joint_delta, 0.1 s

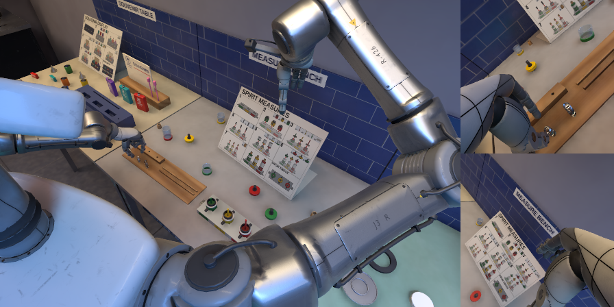R joints 77 63 -36 105 -109 99 -129, 600 -205 500, 0 0 -100, 100 0 0, 104, tips 9 -10 133, 25 112 135, 7 113 135, -11 113 131. L joints 29 67 -55 101 55 -34 16, 617 376 59, 0 0 -100, -87 49 0, 14, tips 15 -29 134, 16 -72 136, 7 -47 80, -11 -44 71. Torso joints 869. Base. Camera -2 -281 892, 65 24 -72, 36 -93 1

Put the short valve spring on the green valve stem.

Rt500500500 L490482497479486513495499t500500500i500500500m500500500r500500499 B500500500
